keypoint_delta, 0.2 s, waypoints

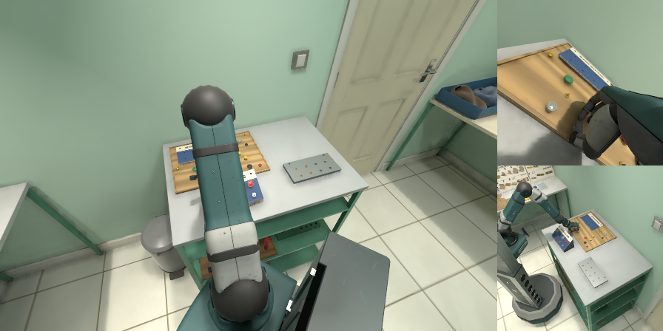R -160 745 640, 0 100 0, -24 0 97, 0, tips 18 35 106, 19 57 107, 7 43 71. Base. Head -60 46. Camera 748, 0 72 70, 100 0 0

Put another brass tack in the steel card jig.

R500501500502500495500500504t500503499i501498499m500500497 B500500500
